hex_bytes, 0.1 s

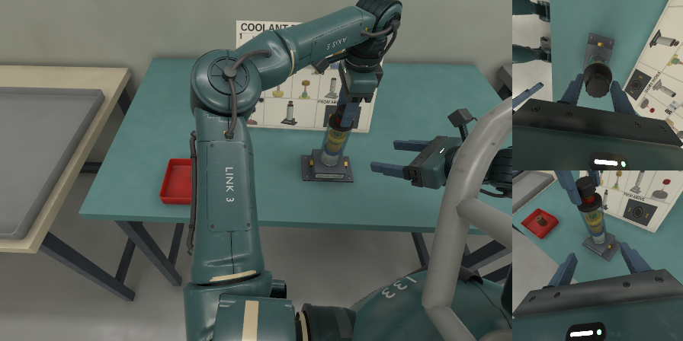R 285 461 385, -56 56 61, 74 -1 68, 80. L 197 422 480, 0 100 0, 3 0 100, 50. Base. Camera 1483, 0 80 60, 100 0 0

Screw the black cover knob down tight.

8008008008008008004657FF7FA8037FC80292FBF3800800800
